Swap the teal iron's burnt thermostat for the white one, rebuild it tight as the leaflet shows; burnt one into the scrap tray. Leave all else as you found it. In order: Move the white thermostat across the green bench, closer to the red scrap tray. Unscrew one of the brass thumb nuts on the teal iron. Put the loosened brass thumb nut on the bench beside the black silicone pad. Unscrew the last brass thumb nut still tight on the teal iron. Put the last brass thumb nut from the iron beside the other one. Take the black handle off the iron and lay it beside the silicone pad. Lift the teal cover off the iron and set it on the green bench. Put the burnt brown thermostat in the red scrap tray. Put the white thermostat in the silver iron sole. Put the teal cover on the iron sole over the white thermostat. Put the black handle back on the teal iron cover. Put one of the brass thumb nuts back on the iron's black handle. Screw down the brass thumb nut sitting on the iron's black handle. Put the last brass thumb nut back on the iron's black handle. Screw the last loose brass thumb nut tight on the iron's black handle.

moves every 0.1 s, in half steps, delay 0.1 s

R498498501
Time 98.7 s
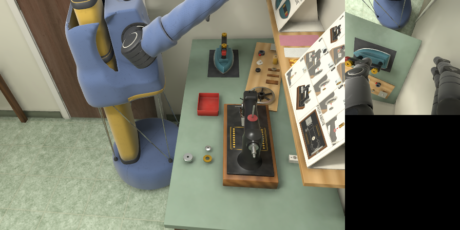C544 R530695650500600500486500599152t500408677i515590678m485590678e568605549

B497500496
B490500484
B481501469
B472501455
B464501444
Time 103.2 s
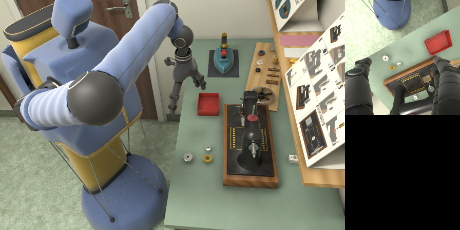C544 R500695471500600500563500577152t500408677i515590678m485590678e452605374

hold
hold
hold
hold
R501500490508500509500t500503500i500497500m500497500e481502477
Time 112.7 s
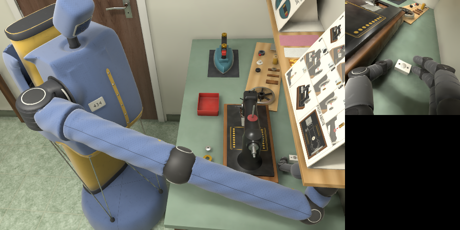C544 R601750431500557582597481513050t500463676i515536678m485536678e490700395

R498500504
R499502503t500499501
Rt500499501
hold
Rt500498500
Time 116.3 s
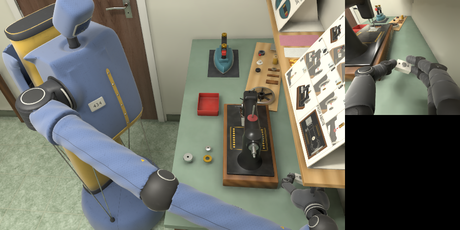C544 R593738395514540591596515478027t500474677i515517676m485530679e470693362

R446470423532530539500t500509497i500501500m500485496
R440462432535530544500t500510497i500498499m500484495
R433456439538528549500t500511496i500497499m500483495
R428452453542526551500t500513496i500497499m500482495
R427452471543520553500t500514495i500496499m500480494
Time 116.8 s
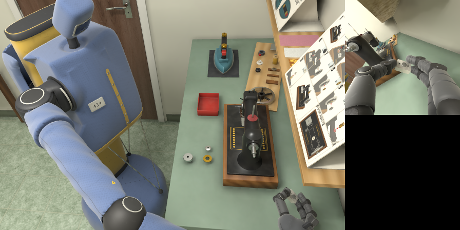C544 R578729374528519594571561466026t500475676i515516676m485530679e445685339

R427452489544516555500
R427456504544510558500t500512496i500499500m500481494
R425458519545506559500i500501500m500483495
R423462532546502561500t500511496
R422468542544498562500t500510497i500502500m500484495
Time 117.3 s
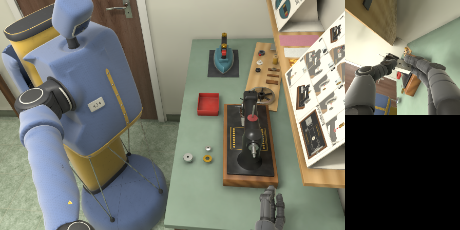C544 R559717374536497593524597494024t500475676i515514675m485530679e417680323

R422474549542492559500m500482494
R424476555540488560500t500511496m500481494
R423480558540486562500t500512496i500499500m500480494
R422482559540484562500t500513495i500498499
R423486558537482562500t500515495i500496499m500478493
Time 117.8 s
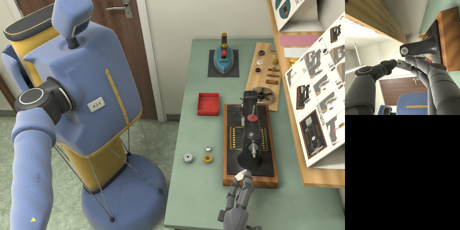C544 R538711387535482592467589530025t500475676i515515675m485530678e394686316

R426488559534480561500t500514495i500497499
R432492560534478561500e448536493
R435494558532476562500t500513496i500500501m500480494
R437496557531474563500
R437496554529474564500t500512496i500501500m500481494
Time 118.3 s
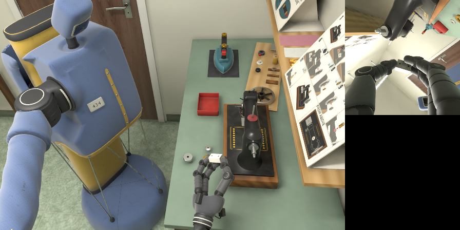C544 R519708402531472591419542541023t500475676i515513675m485530678e378694314

R441500552528474563500t500511497i500502500m500482495e456532497
R446500549526474564500t500510497m500483495e462526500
R453500546524474563500i500502501m500482495e468522501
R460502545524474563500e472522501
R463506547523474566500m500481494e478518502
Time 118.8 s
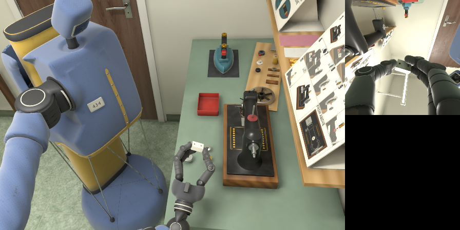C544 R504708415529467590405479523025t500475677i515515675m485530678e368699314

R468506546521474567500
R473506548520474568500
R480506546518476566500
R486508545516476566500e493510500
R488508545514476567500e503500501
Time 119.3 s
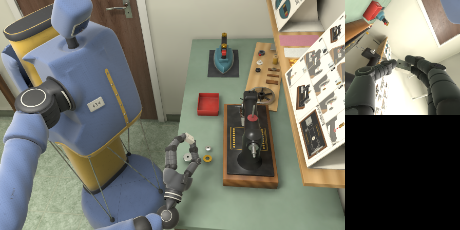C544 R496711427529467590435424494025t500475677i515515675m485530678e365703314

R495508548512478568500e507498500
R500510552512480571500e512496500
R504512554510480572500
R506512558506482569500
R511516559503484569500
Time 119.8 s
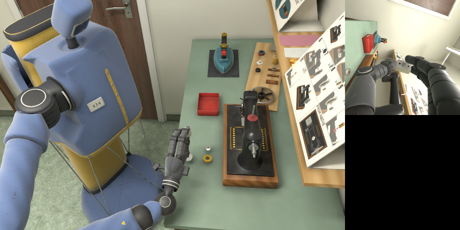C544 R496714440529476593497403476025t500475677i515515675m485530678e370702314

R515518564500486571500e539482499
R516522570498488575500e552472500
R517524572492492574500
R517528572488496571500
R517534575483500570500
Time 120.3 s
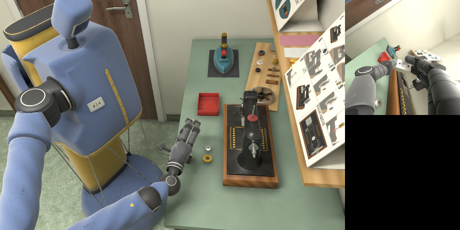C544 R500721458529497596560423480025t500475677i515515675m485530678e385697315

R520540577477504572500e591440513
R520546573470510569500e599424518
R517548565465514560500e603412525
R511550550461520551500
R508546535459522540500
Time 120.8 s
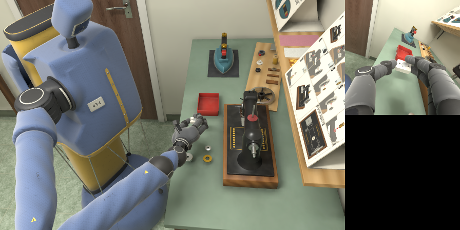C544 R505734476526536590594468486025t500475677i515515675m485530678e411678321

R506532520468516525500
R505518508480508513500
R501520502490504506500e518478510
R499524503e507504503
R499526503t500506498i500503501m500485496e502518499
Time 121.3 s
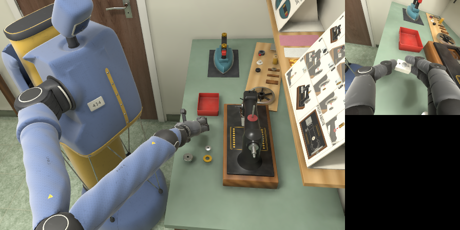C544 R506743479527557578596481480025t500475677i515515675m485530678e422670326

R498524501t500503499i500506501m500489497
R499520503t500504499
R499518503t500506498i500502500m500488497
R501508502t500509498i500499500m500487497
R499504503t500511497i500497500m500486497
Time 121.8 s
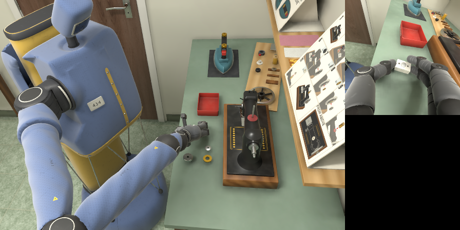C544 R506749479527557577596481481029t500473677i515520676m485529678e423673326

R499502503m500486496
Rt500509497
Rt500508498i500501500m500486496
Rt500507498m500487496
Rt500506498i500502500
hold
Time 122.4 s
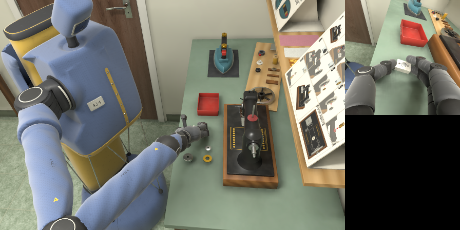C544 R507750479527557577596481481028t500474677i515519676m485529678e423674326

Rt500506498m500488497
Rt500507498
R501500502t500508498m500488497
R502500503i500499500m500487497
Rt500509497m500487496
Rt500511497i500497500m500485496
Rt500513496i500496499m500484495
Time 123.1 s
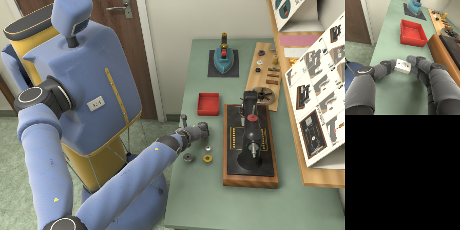C544 R507750479527557577596481481028t500473677i515519676m485529678e423674326

Rt500514495i500496498m500483495
Rt500507498i500499499m500491498
Rt500499500i500503501m500499500
Rt500498500i500505501m500501500
Rt500497500i500506501m500502500
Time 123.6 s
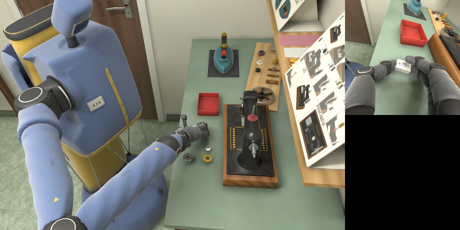C544 R507750479527557577596481481028t500473677i515517676m485530679e423674326

Rt500496500i500505501m500504500
Rt500491500i500512501m500508500
Rt500488500i500513501m500509499
Rt500488500i500511501m500504499
Rt500490500i500507501m500499500
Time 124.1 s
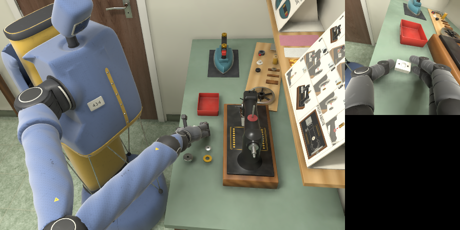C544 R507750479527557578596481480047t500465676i515531677m485538678e423674326

hold
Rm500498500
Rt500495501
R499500503
hold
R499498503t500497501
R499496503
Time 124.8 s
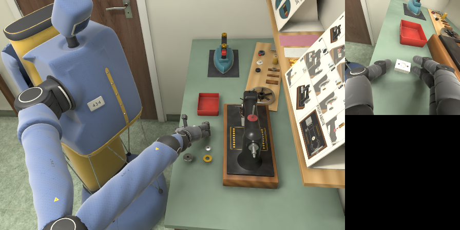C544 R507750479527557578596481480054t500460676i515536678m485536678e423674326

R499490503t500498501
R499482503t500501501
R499472503t500504500
R499464503e492474498
R499460498496496498500e494458502
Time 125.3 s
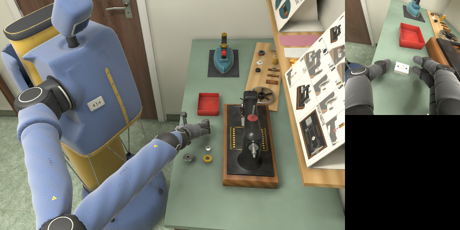C544 R507744479527557577596481480052t500461677i515536678m485536678e422670326

R500462496489490493500e499448506
R501458490476482489500e509444511
R499446484465472486500e519440519
R500434478456468487500e528404532
R499438477454472494500e533368552
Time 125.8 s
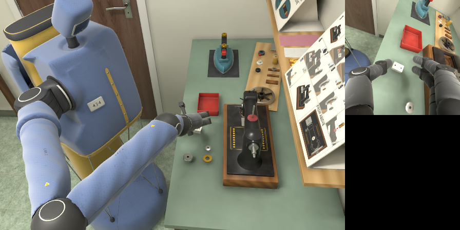C544 R507732474520572567595469505052t500462677i515536678m485536678e426652330

R503442479452476499500
R506438472454480506500
R508432464454486513500
R505422459453494516500e521348600
R496416464452502518500e513350610
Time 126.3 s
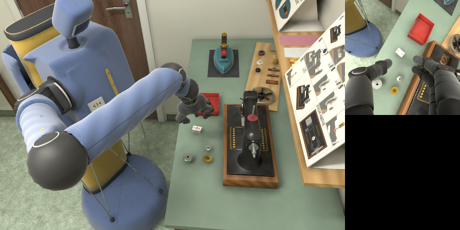C544 R507715464507594535594482530052t500462677i515536678m485536678e433613351

R491422470456508516500e509368611
R491442478460514511500e509394603
R493464485465516505500
R496480490473514503500
R498488494484508501500
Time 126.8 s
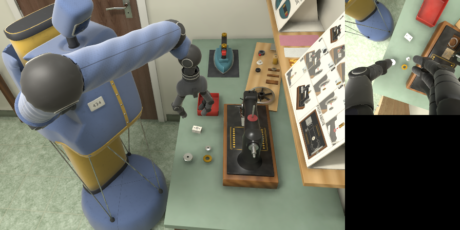C544 R505702457501600503598499522052t500462677i515536678m485536678e434588374

R500494500
hold
R499498503498500501500
hold
B500502502
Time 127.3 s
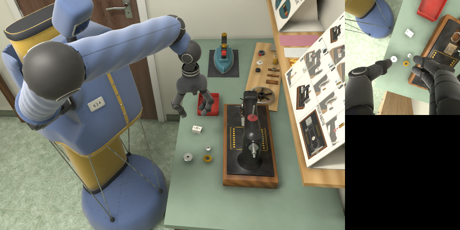C544 R505702457500600500598500520052t500462677i515536678m485536678e435586376

B497509509
B493520519
B488531530
B485540540
B481549548
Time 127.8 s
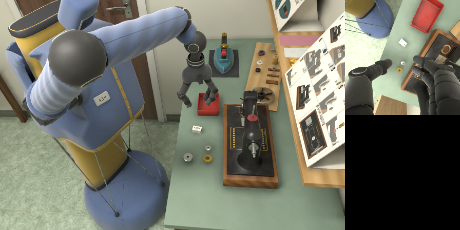C544 R513702480500600501596500529052t500462677i515536678m485536678e451586394

B479555554
B477559559
B475561561
R498498501 B475561561
B477558558
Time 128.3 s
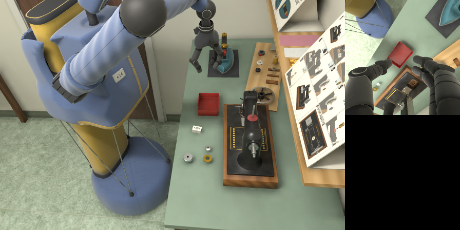C544 R525702541500600500587500549052t500462677i515536678m485536678e482586443

B479554553
B482549547
B485540539
B489529529
B493519518
